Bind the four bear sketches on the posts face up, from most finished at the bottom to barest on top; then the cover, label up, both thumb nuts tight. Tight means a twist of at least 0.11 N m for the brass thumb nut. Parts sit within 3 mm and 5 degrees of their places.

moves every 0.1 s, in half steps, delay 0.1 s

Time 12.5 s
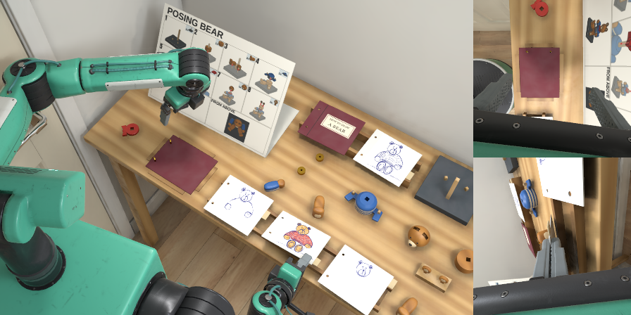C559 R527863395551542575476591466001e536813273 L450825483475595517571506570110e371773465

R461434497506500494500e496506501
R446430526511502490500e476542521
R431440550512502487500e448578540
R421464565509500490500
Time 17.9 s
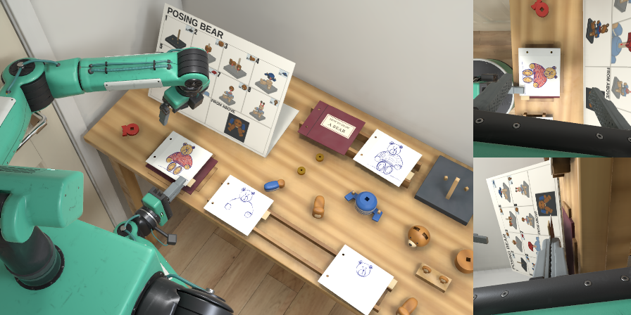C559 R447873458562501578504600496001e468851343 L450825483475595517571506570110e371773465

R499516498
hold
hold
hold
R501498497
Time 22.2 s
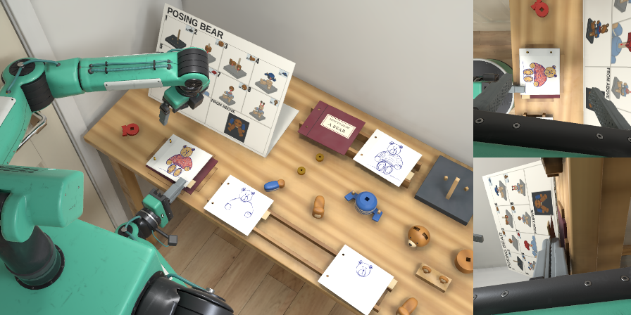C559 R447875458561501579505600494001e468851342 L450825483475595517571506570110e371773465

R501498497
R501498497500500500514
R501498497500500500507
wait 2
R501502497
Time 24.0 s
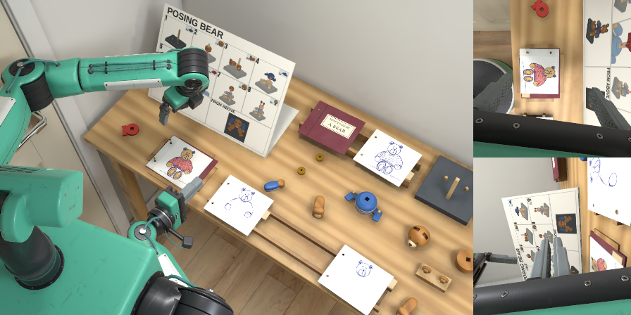C559 R467850445561515578496599485005e485852324 L450825483475595517571506570110e371773465

R617498505496502506500e579486489
R618498502496502506500e578482487
R617498500496502506500
R616498503495500504500
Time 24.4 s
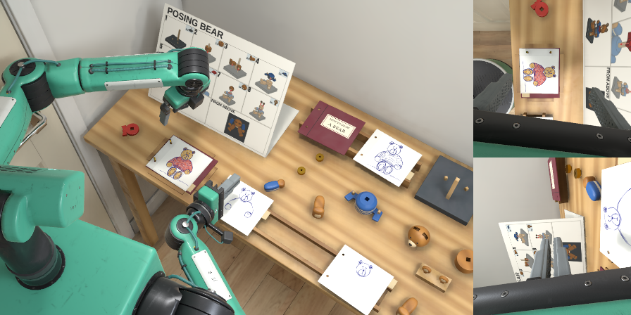C559 R491850446560521577491598481005e501849320 L450825483475595517571506570110e371773465

R616500503495500504500
R617500505494500506500
R615502505494502506500
R612500504494502506500e569464496
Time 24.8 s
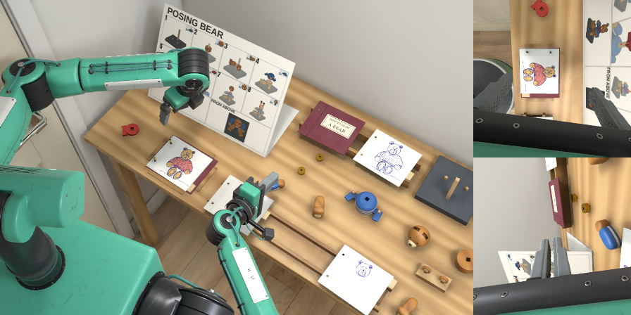C559 R516850447559526576487596477005e515843317 L450825483475595517571506570110e371773465

R613500502494500506500e570460494
R614500499493500505500e569458492
R612498498495500504500e563458492
R612496498496500506500
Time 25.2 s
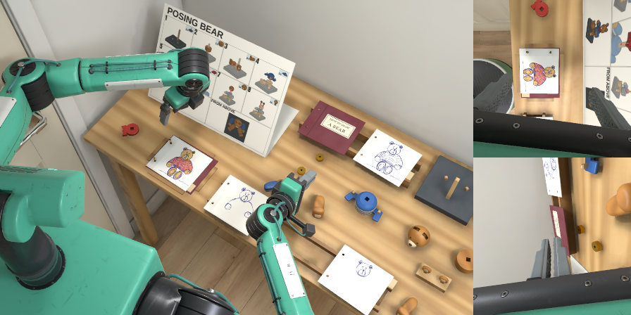C559 R540851447559532574483595473005e529834315 L450825483475595517571506570110e371773465

R614496499494500506500
R616496503494502506500
R616496503494502506500
R614494504494500506500
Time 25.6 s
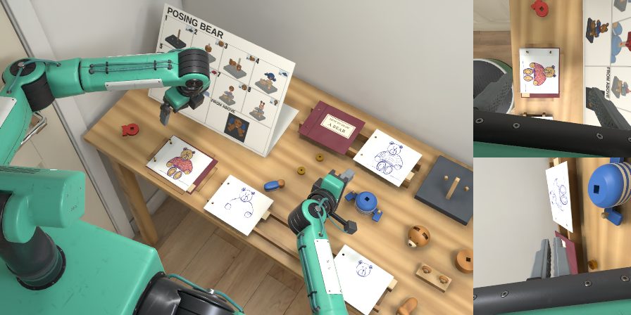C559 R564851448558537573478593470005e540825315 L450825483475595517571506570110e371773465

R611494500492500507500
R600498500489500510500
R568504499488502513500
R533508499488502513500
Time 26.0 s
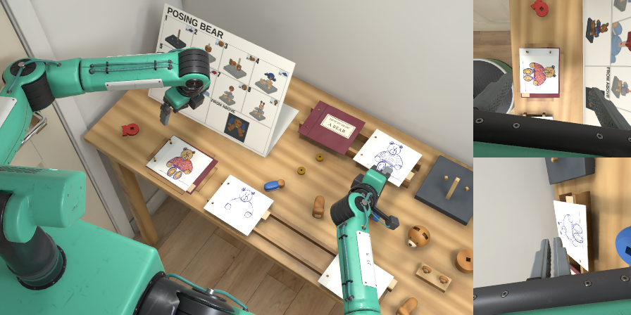C559 R587851448555545570472589464005e550815317 L450825483475595517571506570110e371773465

R508506499490500508500
hold
hold
hold
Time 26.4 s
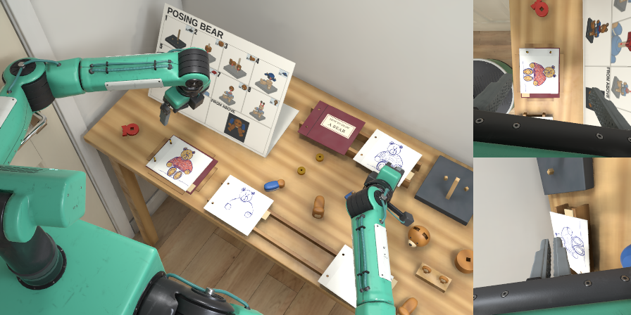C559 R589852448553552567468586459005e551813318 L450825483475595517571506570110e371773465

hold
R496498499
R494496500
R494496500
hold
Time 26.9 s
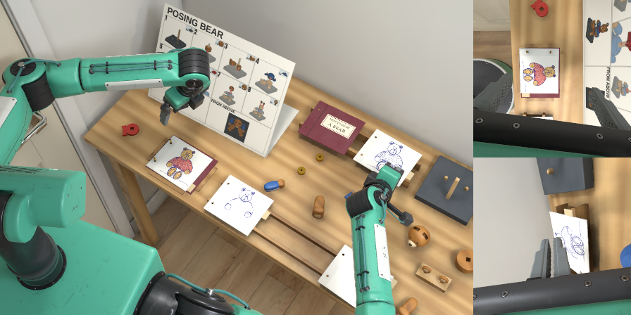C559 R589852448553552567468586459005e551813319 L450825483475595517571506570110e371773465

hold
hold
R501506502500500500540
R505514507500500500540
R506520511502500499540
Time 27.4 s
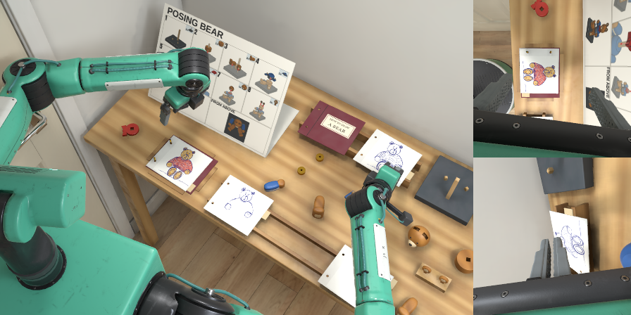C559 R589853449553552567468585459022e551814320 L450825483475595517571506570110e371773465

R506520511502500499540
R503520509500500500540
R505518507500500500535
R505516509
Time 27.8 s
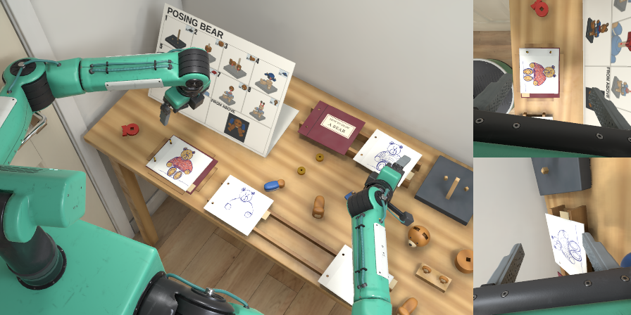C559 R591858451553552567468586460102e549816322 L450825483475595517571506570110e371773465

R507512508
R508508510
R508504510
R506500511
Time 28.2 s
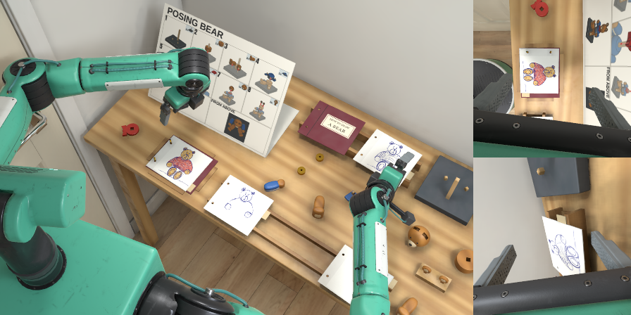C559 R593861453553551568468586460108e548817325 L450825483475595517571506570110e371773465

R505498509
R505496509
R505496509
R503496509
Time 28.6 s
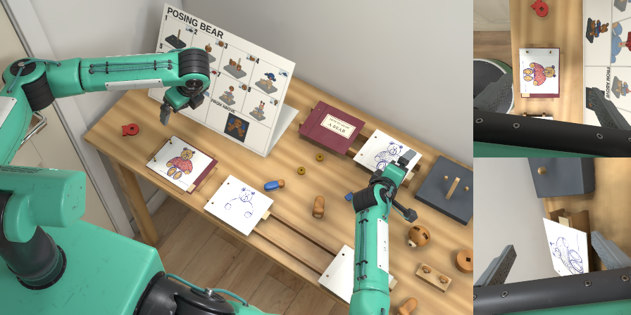C559 R595861455553551568468586460108e548817328 L450825483475595517571506570110e371773465

R503498509
R502498506
hold
hold
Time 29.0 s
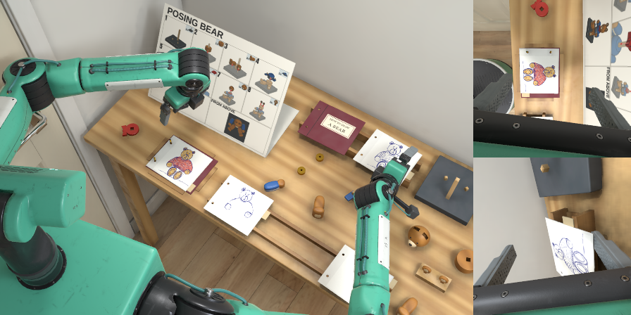C559 R596861457553551568468586460108e548817330 L450825483475595517571506570110e371773465

hold
R499496498500502500460
R497496499500502500460
R497496499500500500460
R497496499500500500460
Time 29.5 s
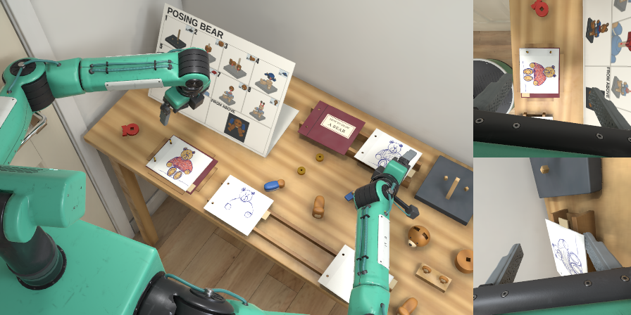C559 R596861457553551567468586460066e548817330 L450825483475595517571506570110e371773465

R497496499500500500460
R497498499500500500464
hold
hold
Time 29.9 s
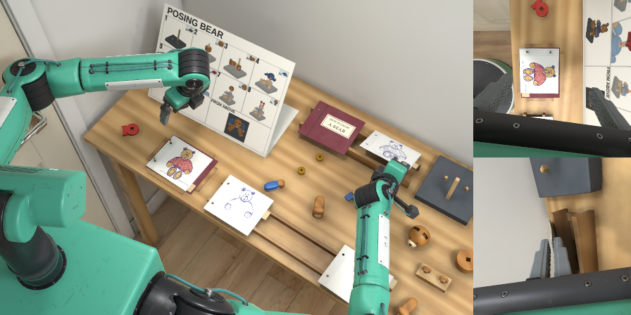C559 R596861457553552567467586460001e548817330 L450825483475595517571506570110e371773465

R493490492
R485476482
R476458475501500497500
R470442475503500497500
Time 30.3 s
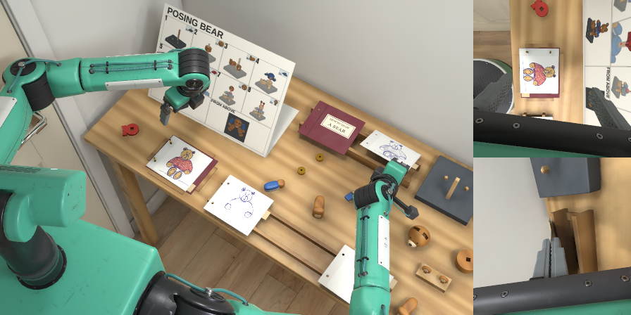C559 R595860456553552567467586460001e548816328 L450825483475595517571506570110e371773465

R460428476506500494500
R450416480511498490500
R435424468512498487500
R418450451509500490500
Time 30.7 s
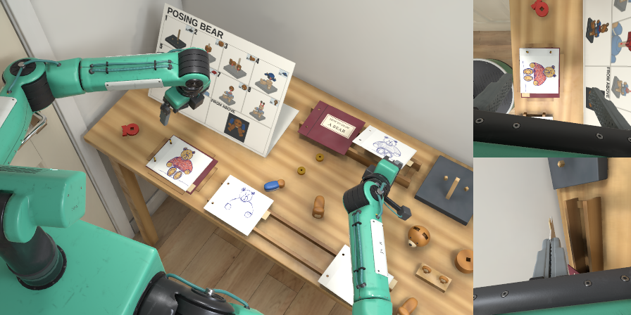C559 R586844450555545570473589464001e550814317 L450825483475595517571506570110e371773465

R406476440508500493500
R401492438506500494500e482516449
R394498449504500494500
R390498465504500494500
